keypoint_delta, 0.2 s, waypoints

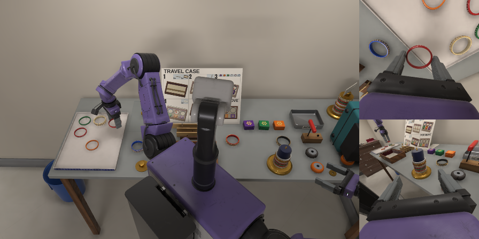R 576 981 641, -69 21 69, 71 0 71, 94. L -353 999 980, -1 100 1, -62 -1 79, 67. Base. Camera 1858, -2 71 70, 100 2 0

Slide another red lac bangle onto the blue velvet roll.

R500500500 L561487496518500502487499493 B500500500
